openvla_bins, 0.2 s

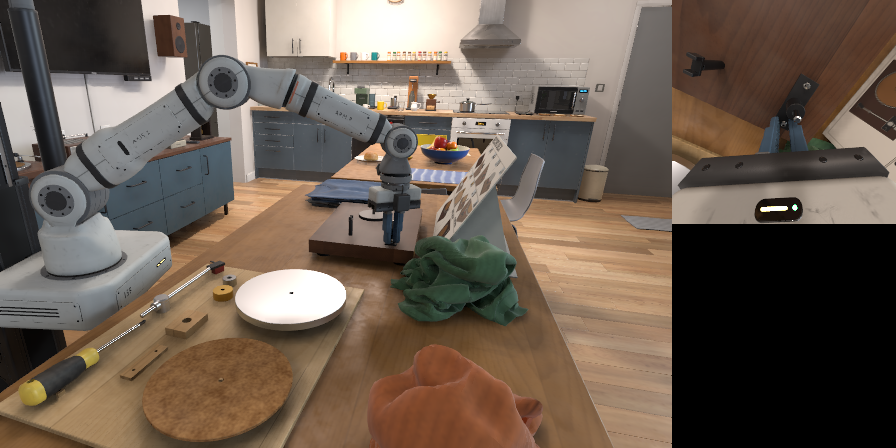R 130 32 947, -2 94 33, 94 -9 32, 13. Base. Camera 401, 2 -94 -33

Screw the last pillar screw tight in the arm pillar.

128 128 128 127 105 119 30 128 128 128
